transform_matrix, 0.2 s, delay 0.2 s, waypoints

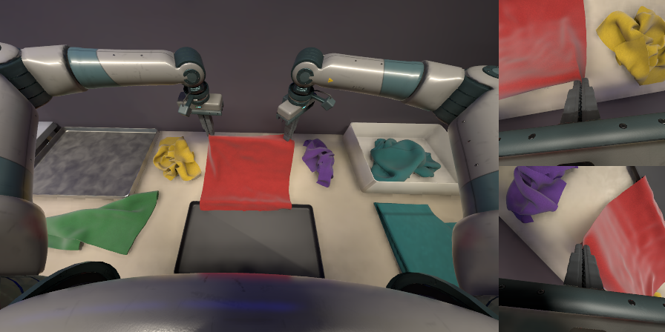R 598 -127 190, 6 0 -100, -71 71 -4, 2. L 610 164 189, 12 -1 -99, 6 100 0, 2. Base. Camera 129 2 676, 56 2 -83, 3 -100 0
right matrix: -0.705 -0.707 0.059 0.598 -0.708 0.706 0.005 -0.127 -0.045 -0.038 -0.998 0.190; gripper: 0.002
left matrix: -0.991 0.059 0.117 0.610 0.058 0.998 -0.007 0.164 -0.117 0.000 -0.993 0.189; gripper: 0.002
base: 0.000 0.000 0.000

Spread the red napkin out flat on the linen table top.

right matrix: -0.703 -0.705 0.087 0.653 -0.708 0.706 0.000 -0.127 -0.061 -0.062 -0.996 0.134
left matrix: -0.961 -0.121 0.249 0.664 -0.125 0.992 -0.001 0.167 -0.247 -0.032 -0.968 0.131
